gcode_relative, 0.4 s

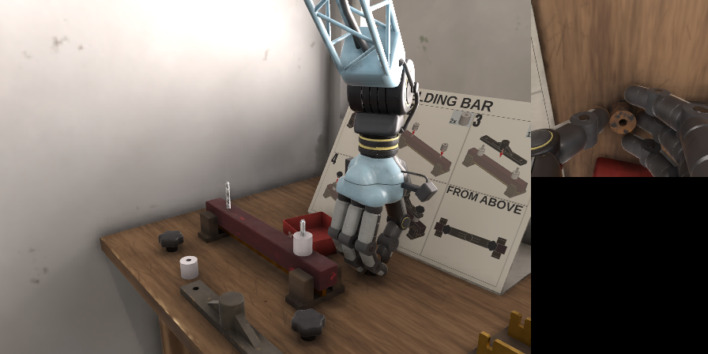R 636 -629 31, 0 0 -100, -50 87 0, 27, tips 0 -23 176, 30 13 176, 0 28 179, -30 14 176. Camera -69 -401 426, 94 -7 -33, -9 -100 -3

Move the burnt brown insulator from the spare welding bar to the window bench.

G91 G1 X-1.1 Y-0.1 Z8.4 A0.0 B0.0 C0.0 S47.3
M100 (thumb) 0.0 -13.1 0.1
M100 (index) 0.0 17.3 1.6
M100 (middle) 0.0 9.5 -1.4
M100 (ring) 0.0 16.9 1.6
